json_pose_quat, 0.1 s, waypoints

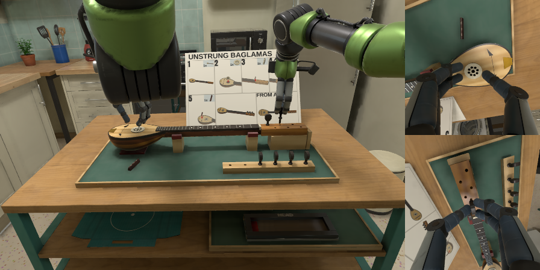R 615 -26 1021, -8 4 -100, -98 15 8, 3, tips 0 -10 144, 12 10 146, -12 11 146. L 599 410 1005, 0 0 -100, 35 94 0, 34, tips 0 26 145, 12 -25 146, -12 -25 147. Base. Camera -102 162 1289, 90 6 -44, 4 -100 -5
{"right": {"position": [0.615, -0.026, 1.021], "rotation": [0.017, 0.649, -0.759, -0.040], "gripper": 0.003, "thumb": [0.000, -0.010, 0.144], "index": [0.012, 0.010, 0.146], "middle": [-0.012, 0.011, 0.146]}, "left": {"position": [0.599, 0.410, 1.005], "rotation": [0.001, -0.180, -0.984, 0.001], "gripper": 0.034, "thumb": [0.000, 0.026, 0.145], "index": [0.012, -0.025, 0.146], "middle": [-0.012, -0.025, 0.147]}, "base": [0.000, 0.000, 0.000]}

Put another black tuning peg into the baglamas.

{"right": {"position": [0.625, -0.030, 1.019], "rotation": [0.015, 0.674, -0.738, -0.037], "gripper": 0.000, "thumb": [0.000, -0.005, 0.142], "index": [0.012, 0.005, 0.144], "middle": [-0.012, 0.005, 0.144]}, "left": {"position": [0.599, 0.411, 1.005], "rotation": [0.001, -0.181, -0.983, 0.000]}, "base": [-0.001, 0.000, 0.000]}
